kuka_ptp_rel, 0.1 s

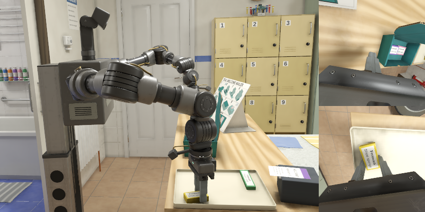R joints 109 64 -128 89 -70 8 106, 472 -554 21, 0 0 -100, -14 99 0, 39. L joints 107 27 -113 97 -48 13 -25, 587 109 118, 13 -40 -91, -19 -91 38, 0. Torso joints 755. Base. Camera 318 -1365 472, 4 98 -20, 100 -5 -3

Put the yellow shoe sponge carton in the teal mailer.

R: GRIP(0.0)
